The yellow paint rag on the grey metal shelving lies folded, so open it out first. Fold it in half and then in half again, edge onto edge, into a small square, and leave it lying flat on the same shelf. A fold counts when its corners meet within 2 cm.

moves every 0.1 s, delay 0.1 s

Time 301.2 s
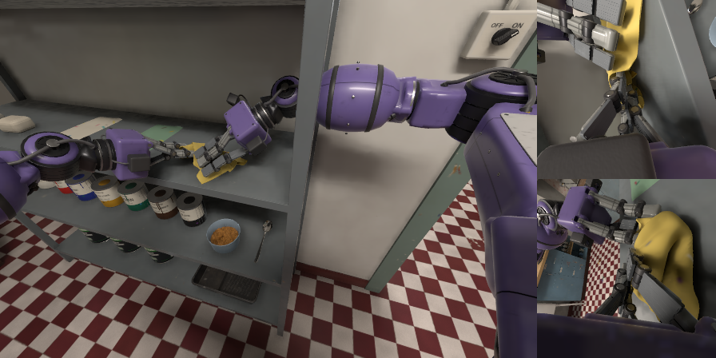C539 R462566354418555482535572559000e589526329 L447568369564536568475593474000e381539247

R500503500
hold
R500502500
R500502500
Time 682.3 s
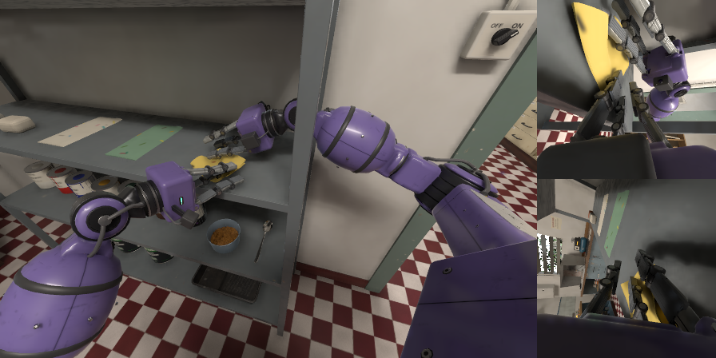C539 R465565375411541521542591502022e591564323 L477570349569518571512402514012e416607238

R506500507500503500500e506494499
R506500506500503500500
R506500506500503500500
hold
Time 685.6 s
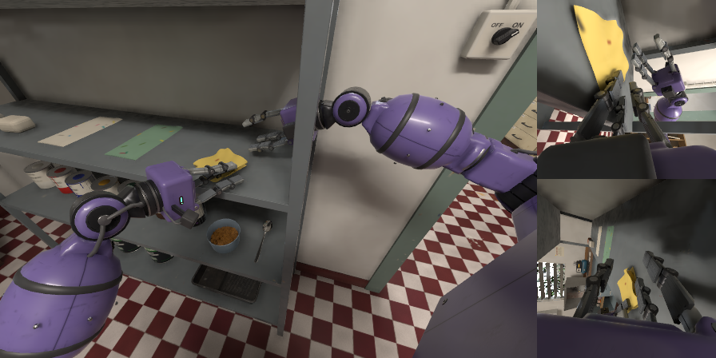C539 R492559379417541537540591489049e612552310 L477570349569518571512402514012e416607239

R482500492502494499484
R478499491502494499500
R479499491502494499479
R480501491502493499500
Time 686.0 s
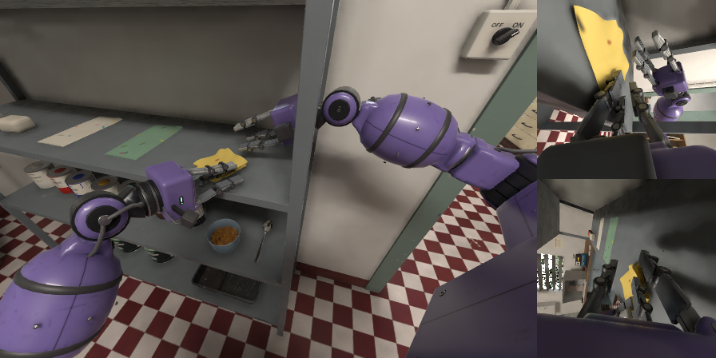C539 R484558375414541531542591496026e607553314 L477570349569518571512402514012e416607239

R481504493501493500494
R485510496501493500500
R490516499500494500500
R496518500
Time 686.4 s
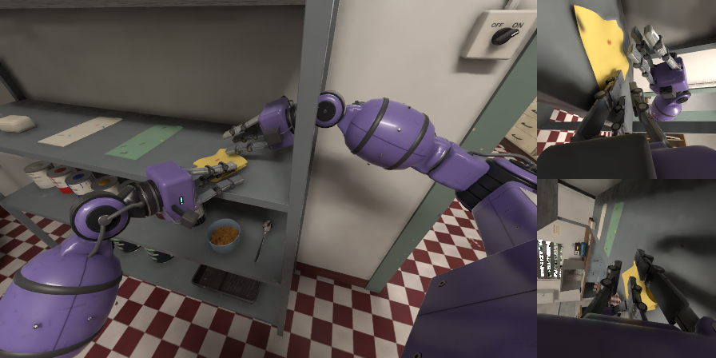C539 R477563373412541523542591501020e602559318 L477570349569518571512402514012e416607239

R499517500 L500500500499500500500
R500510500 L501495501496500504500
R500504500 L501490502493500508500
L496488504492500509500
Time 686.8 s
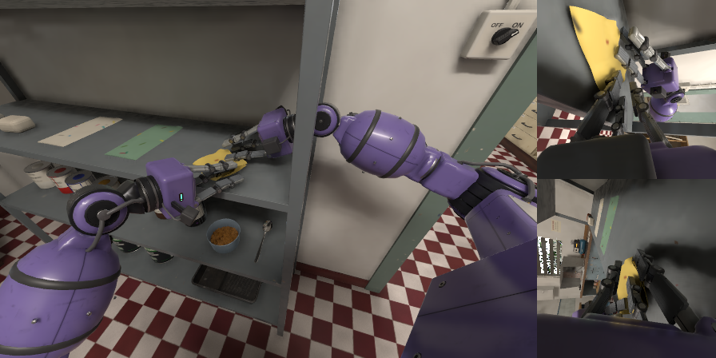C539 R477567373411541522542591501019e602562317 L477567349567528569519404521014e413602243

L489489505492500509500
L484491506492499508500
L481492508493499507500
L483495512494499506500
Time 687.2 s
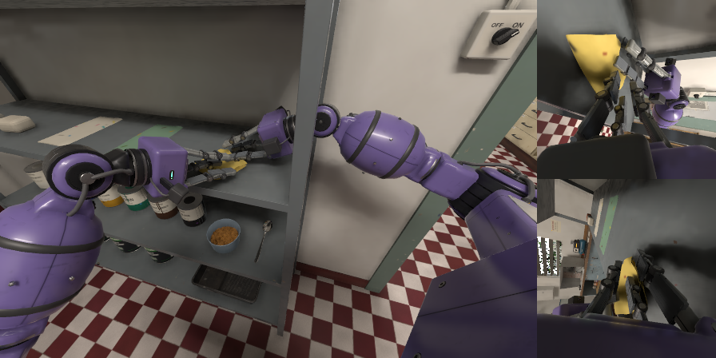C539 R477567373411541522542591501019e602562317 L471564352562542566529409530014e407591251

L485498515495499505500
L488502515496500504500
L490507513497500503500e502493508
L494513508
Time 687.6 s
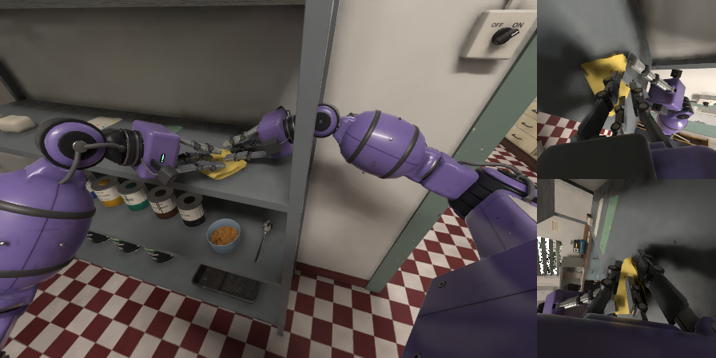C539 R477567373412541522542591501019e602562317 L465565358559550563534413536014e405585256

L498516503501500499500
L500512500505500495500
L499506500509500492500
L499504499510500491500
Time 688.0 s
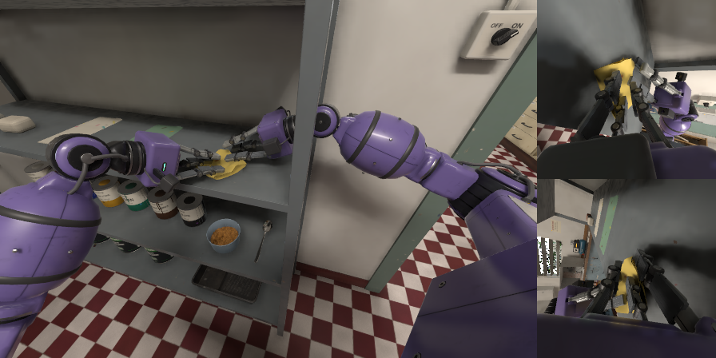C539 R477567373411541522542591501019e602562317 L465569359563541566529409530012e407591251

L499503499510500490500
L499502499510500490500
L499502499510499491500
L500502499506499494500
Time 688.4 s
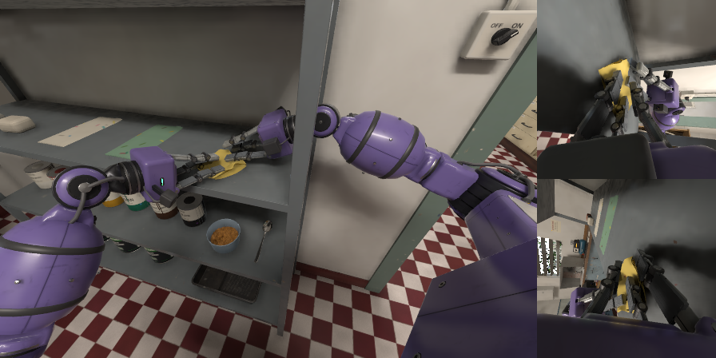C539 R477567373411541522542591501019e602562317 L464570358567522571515402516012e412601244

L500501500502500498500
hold
hold
R499496500 L500502500
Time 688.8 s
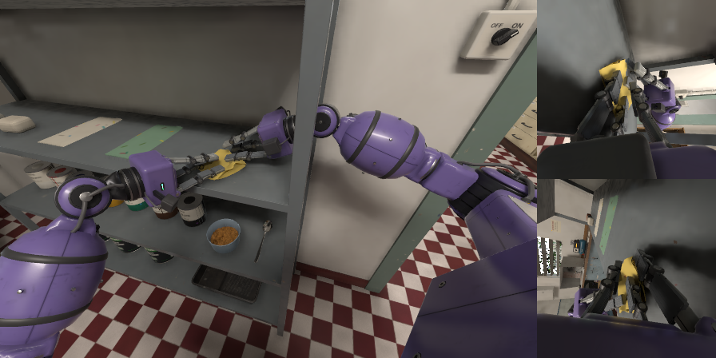C539 R477567373411541522542591501019e602562317 L464569358567519572513402514013e412602243

R499492501
R497493502
R495496504
R493499505501501500500
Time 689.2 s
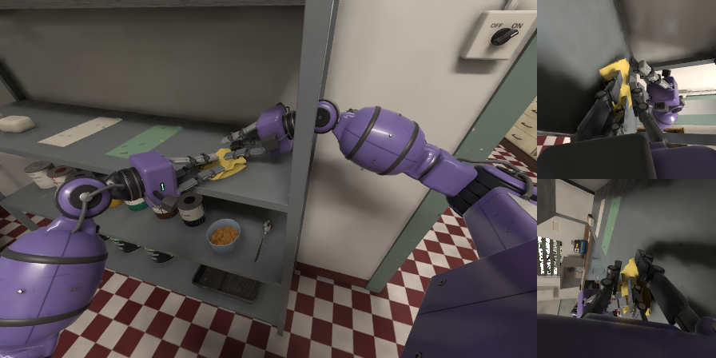C539 R475565374412541522542591501020e600561318 L464570358567519572513402514012e412602243

R492500506
R494501507500502500500
R496502508e497497503
R500502508500503500500e500496501
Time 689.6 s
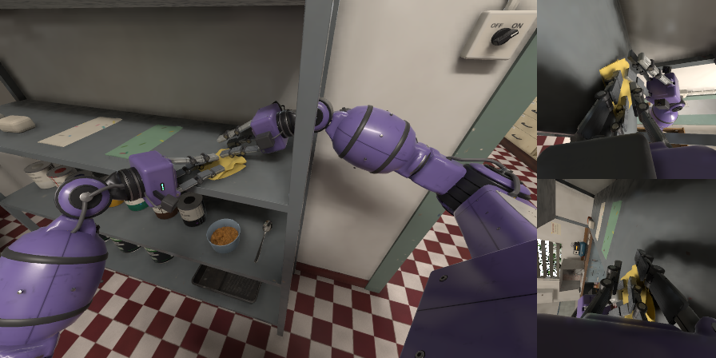C539 R473565377412541524542591501020e597561320 L464570358567519572513402514012e413602243

R504501508500504500500
R506501508500504500500
R506501509500504500500
R506501509500504500500
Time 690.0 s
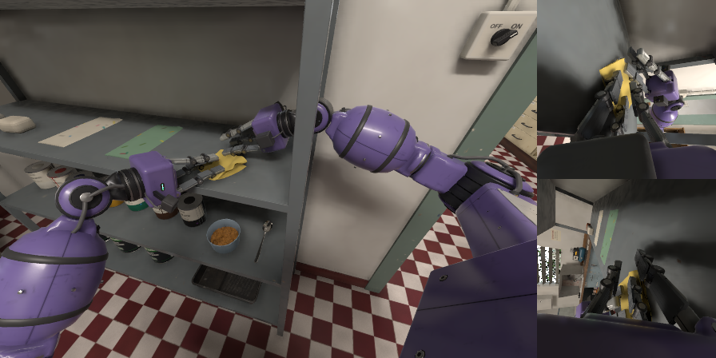C539 R475566380414541530542591498020e598560320 L464570358567519572513402514012e413602243

R506501508500504500500
R504500504
R501500501500501500500
hold
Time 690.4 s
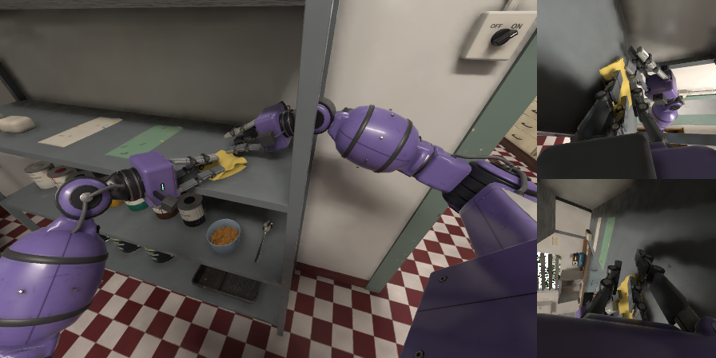C539 R476566382415541533542591497020e599560319 L464570358567519572513402514012e413602243

hold
R507494502500502500510
R514487504499503500520
R518486502499503501500
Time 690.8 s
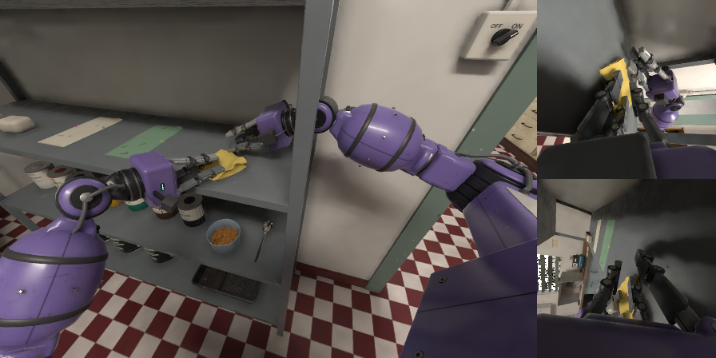C539 R479563383416541535542591495020e602557318 L464570358567519572513402514012e413602243

R520490500498503501526
R520493497498503501500
R520496494498502500515
R518501491498501500500
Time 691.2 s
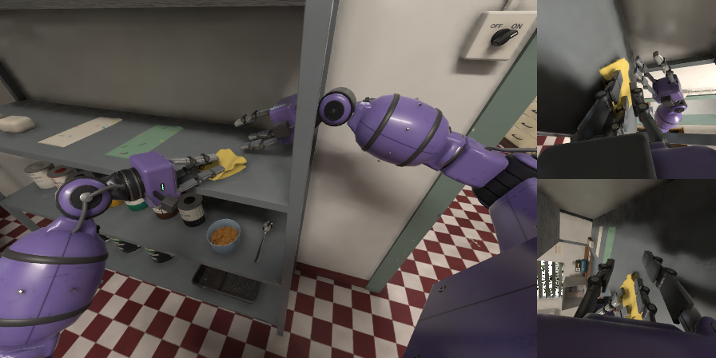C539 R488560381417541537541591491048e609552313 L464570358567519572513402514012e413602243

R516502492
R509502495
hold
hold
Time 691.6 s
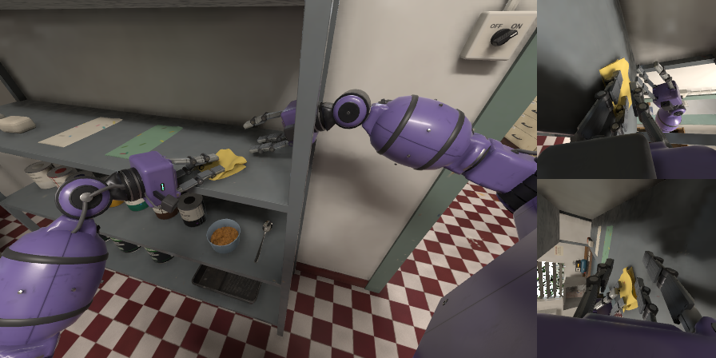C539 R493560379417541537540591490048e613551310 L464570358567519572513402514012e413602243

hold
R493499496500498500491
R486498491500496500483
R483498489500495500500
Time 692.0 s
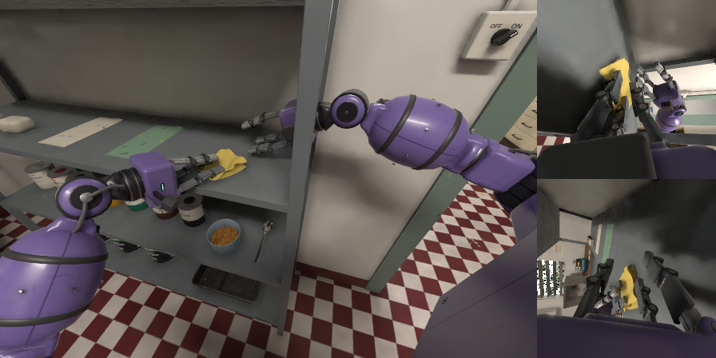C539 R490560377416541535541591491048e611552311 L464570358567519572513402514012e412602243

R483498489500495500475
R484501491500495500500
R485505492500495500494
R489510495499496500500
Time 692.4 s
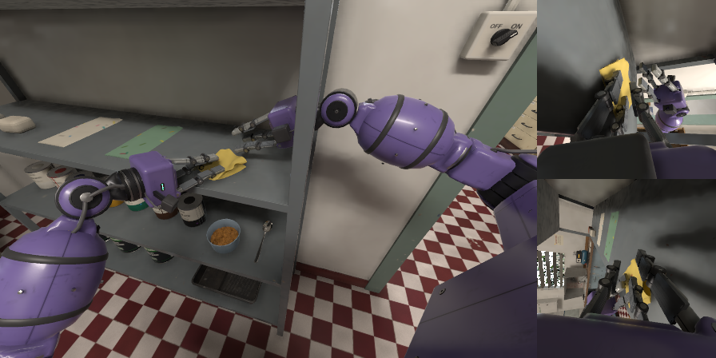C539 R483560373413541528541591494020e607554314 L464570358567519572513402514012e413602243

R494513499500497501500
R500514503500500501500
R505512507500503500500
R504506507500503500500e503496499
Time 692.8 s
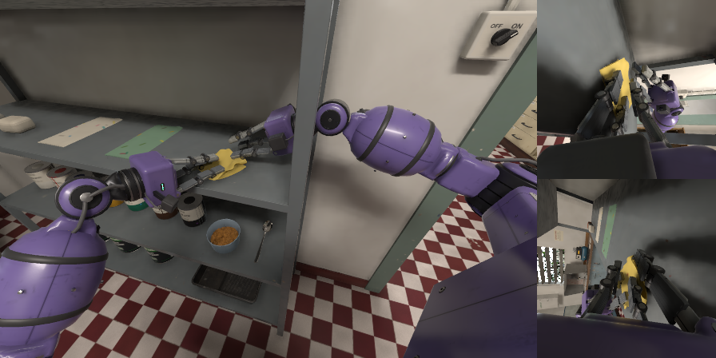C539 R482566374413541528541591494020e606558314 L464570358567519572513402514012e413602243

R500502506500502500500e501496501
R497500506500502500500
R497500506500502500500
R498500505
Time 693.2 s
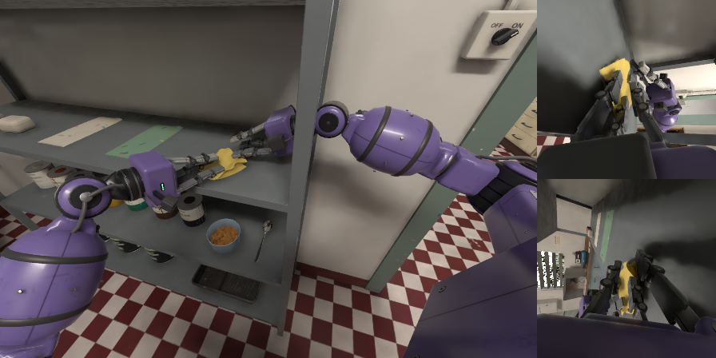C539 R481566376414540530540591493020e606557315 L464570358567519572513402514012e413602243

R498500504500501500500
R498500503
hold
hold
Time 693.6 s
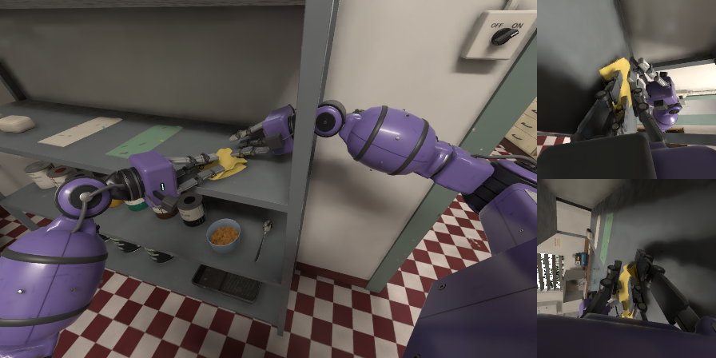C539 R481566378414540531540591493020e605557316 L464570358567519572513402514012e412602243

hold
R497493501497501498500
R492487500494502496500
R486490499493502495500
R481497498493501494500
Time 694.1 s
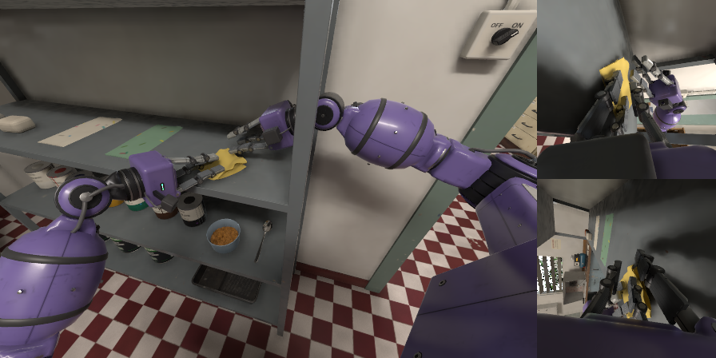C539 R478562378416545530543589487020e601553320 L464570358567519572513402514012e412602243

R480502498493501494500
R482505498494501495500
R488510499496501497500
R495513501497501498500
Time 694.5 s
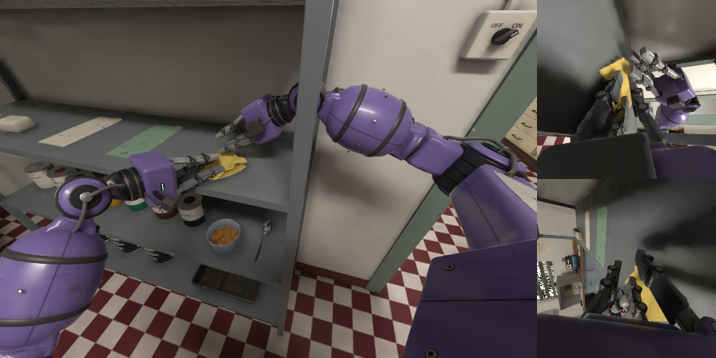C539 R470564377421555527550584478020e592554326 L464570358567519572513402514012e413602243

R501510503
R505503505500501500500
R507500505
R507500506500502500500
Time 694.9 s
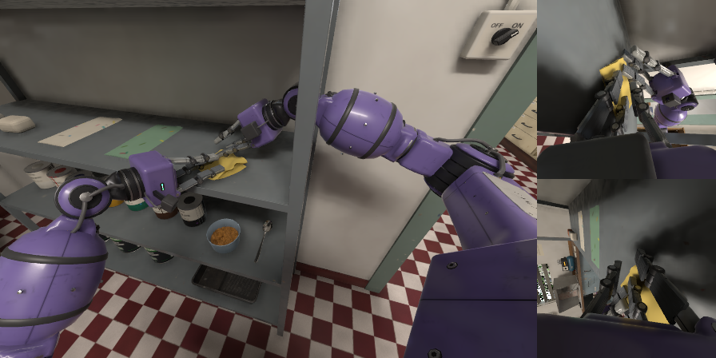C539 R471567378422556527551583475020e593554325 L464570358567519572513402514012e412602243

R506500506
R505501505500501500500
R503501503500501500500
hold
